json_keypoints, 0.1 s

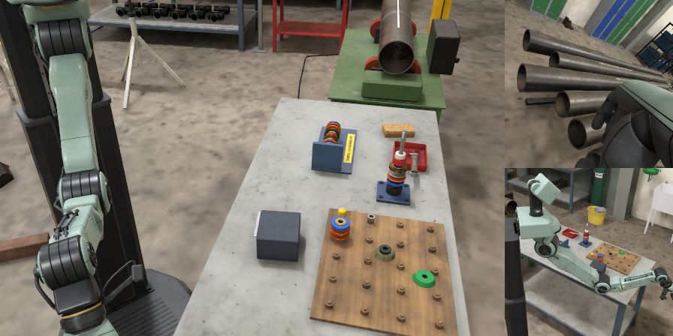R 825 -230 159, 5 -2 -100, 99 -15 5, 29, tips 22 23 129, 22 90 131, 8 52 90, -14 48 80. Base. Camera 1270 -291 894, -67 48 -56, 59 81 -2
{"arm": {"points": [819.4, -227.6, 278.7, 800.6, -226.9, 157.7, 849.1, -234.0, 160.1], "thumb": [22.0, 22.7, 128.7], "index": [21.8, 89.6, 130.8], "middle": [7.9, 52.2, 89.8], "ring": [-13.5, 48.4, 79.7]}, "base": [0.0, 0.0, 0.000]}

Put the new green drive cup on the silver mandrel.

{"arm": {"points": [819.5, -227.3, 278.3, 800.8, -226.5, 157.2, 849.3, -233.7, 159.6], "index": [21.4, 89.7, 130.8], "middle": [7.9, 52.2, 89.9], "ring": [-13.5, 48.0, 79.0]}, "base": [18.3, 0.9, 0.106]}
